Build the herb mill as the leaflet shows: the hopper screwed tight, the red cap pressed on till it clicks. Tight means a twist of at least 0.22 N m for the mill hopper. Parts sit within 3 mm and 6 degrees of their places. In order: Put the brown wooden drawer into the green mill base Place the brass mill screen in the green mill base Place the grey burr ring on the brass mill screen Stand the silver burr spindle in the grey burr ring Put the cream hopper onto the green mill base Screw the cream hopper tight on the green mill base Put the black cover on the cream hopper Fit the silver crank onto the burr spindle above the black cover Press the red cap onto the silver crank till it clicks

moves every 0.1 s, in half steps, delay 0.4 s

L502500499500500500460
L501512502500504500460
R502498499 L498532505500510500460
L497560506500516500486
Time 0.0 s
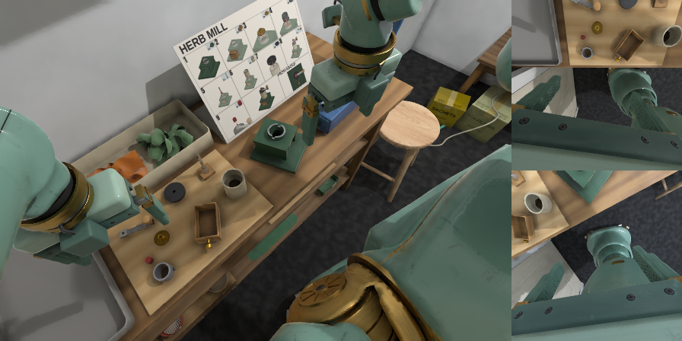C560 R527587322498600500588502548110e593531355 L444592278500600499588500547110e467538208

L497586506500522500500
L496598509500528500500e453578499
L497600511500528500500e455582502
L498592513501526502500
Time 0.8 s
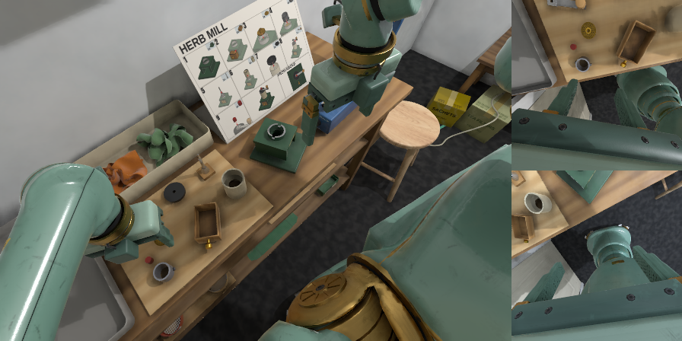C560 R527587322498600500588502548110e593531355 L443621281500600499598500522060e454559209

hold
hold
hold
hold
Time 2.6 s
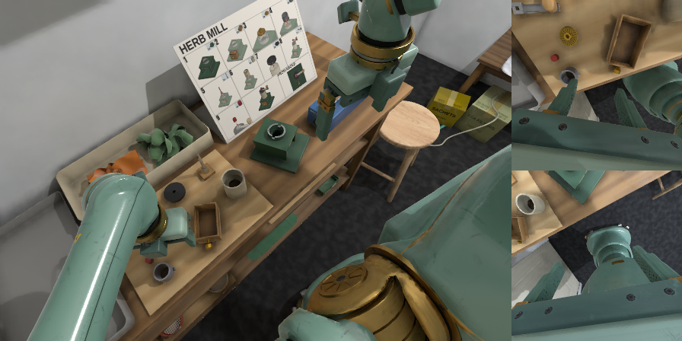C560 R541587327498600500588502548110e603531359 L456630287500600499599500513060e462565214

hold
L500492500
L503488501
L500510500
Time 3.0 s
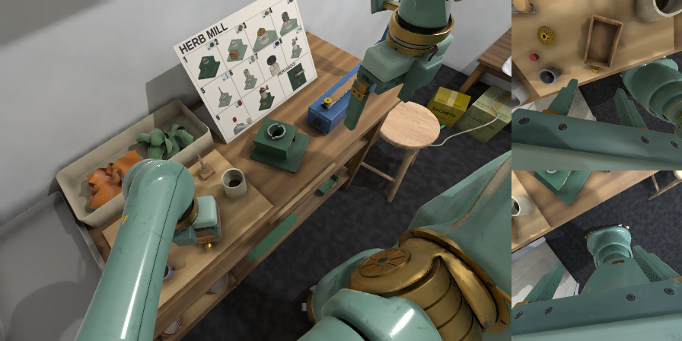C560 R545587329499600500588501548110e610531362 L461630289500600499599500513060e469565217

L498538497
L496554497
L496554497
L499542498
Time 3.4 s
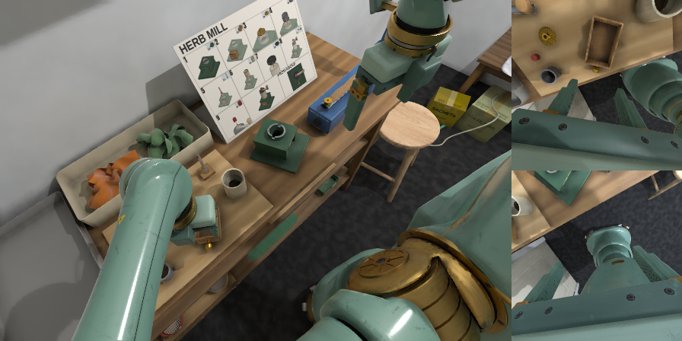C560 R545587329498600500588502548110e610531362 L461630289500600499599500513060e469565217

L502526499
L503512501
hold
hold
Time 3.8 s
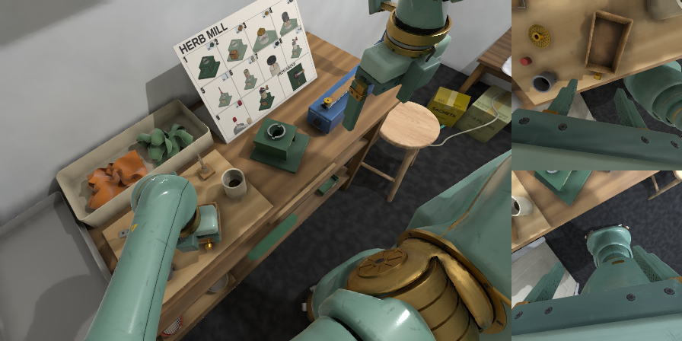C560 R545587329499600500588502548110e610531362 L460642289500600499599500513060e468570218

hold
L502514499502500499472
L502532499
L500542500500500500500
L500544500
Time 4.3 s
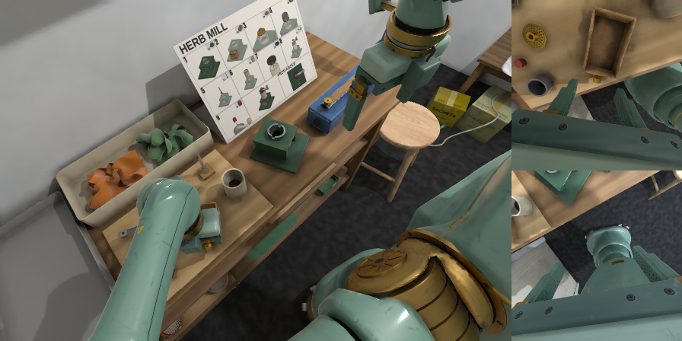C560 R545587329499600500588502548110e610531362 L460643289500600499599500513060e467570218

L500534500
L500520500
L500508500
hold
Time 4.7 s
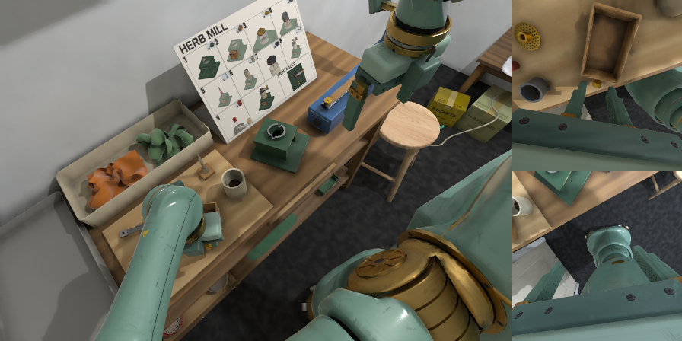C560 R545587329499600500588501548110e610531362 L460650289500600500599500513032e466574219

L502500499
L502500499500500500468
hold
hold
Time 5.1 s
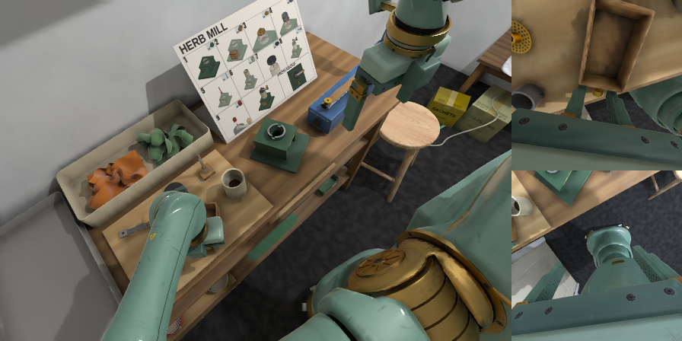C560 R545587329499600500588502548110e610531362 L460654289500600500599500513032e466576220

hold
hold
hold
R516504512 L502478499
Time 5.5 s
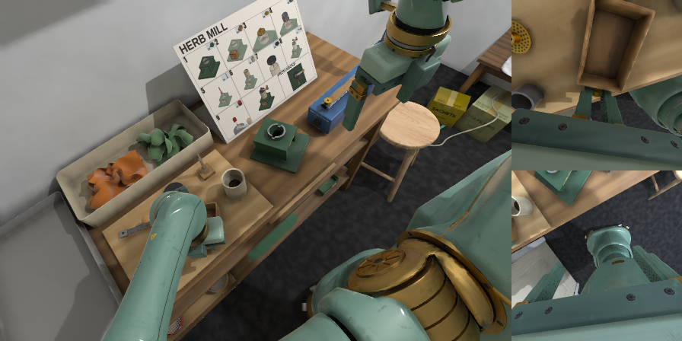C560 R545587329499600500588501548110e610531362 L460654289500600500599500513014e466576220

R532508528 L504452500
R549510546 L511426508501496502500
R560514558 L520412516500492500500e503490501
R567518563 L536418528499486498500e491522509
R568520565 L552432535499480498500e475580530
R563516559 L557454537497478499500e472634552
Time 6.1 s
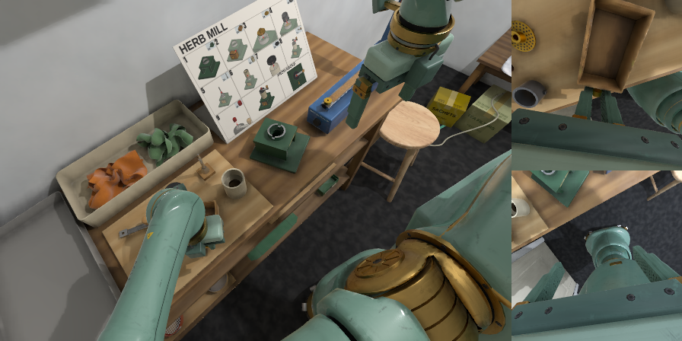C560 R551589335498600500588502548110e617532366 L461645290499600500599500514014e467571219

R553514550 L556472542500478500500e475624574
R550510548 L558482546500478500500
R559514556 L571490554500476500500e480534591
R568516565 L583498562500472500500e483508601
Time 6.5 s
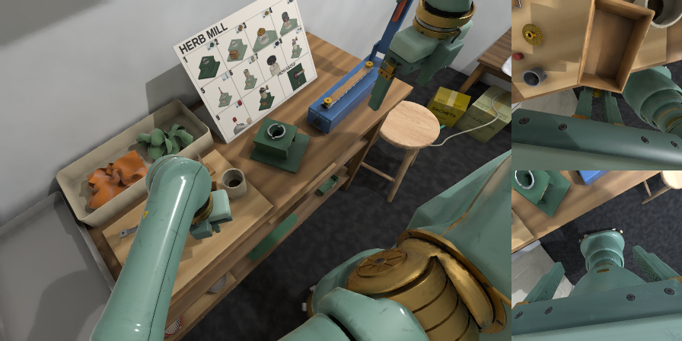C560 R564593347498600499588502548110e633537375 L470631295500600500597500525014e463586224

R574518566 L587502566500468500500e487496604
R573518565 L586502564502468499500
R568518565 L586502564502468499500
R565514567 L586504564502466499500e509486610
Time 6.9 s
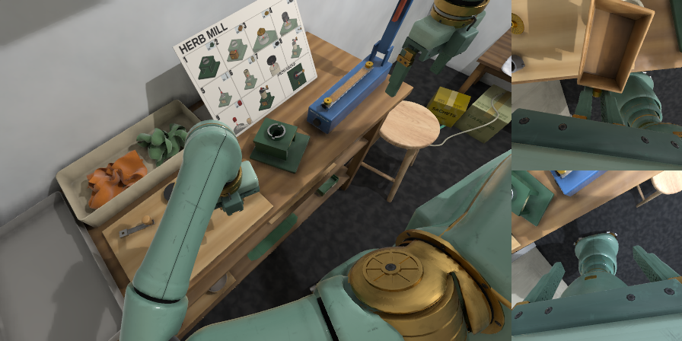C560 R576596359498600499588502548110e649543380 L483628306500600499591500542014e459596244

R557512560 L586506564502466499500e516482606
R547512547 L587506561503468498500e525478603
R532506533 L587506561503468498500e533476601
R520502519 L590506562503468498500e541470598
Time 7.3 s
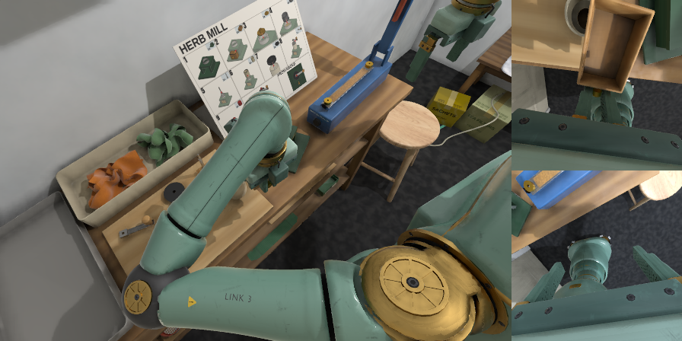C560 R591600373498600499588502548110e666552380 L502629320499600499578502563014e460594268

R509500509 L588508563503468496500e546464591
L585512562503468496500e555458586
L582520560503470496500e559456577
L576530554503472498500e558472566
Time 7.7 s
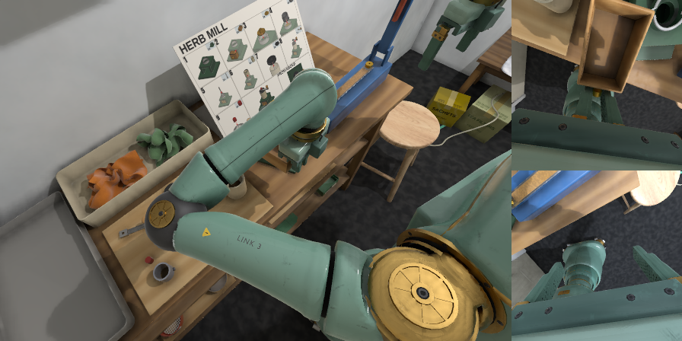C560 R600602382498600499588502548110e673556379 L520631333499600499560502580014e467588291

L555546536503480498500e542508546
L531558519503490496500e523538524
L506564510503496496500e505552504
L491562508e496552493
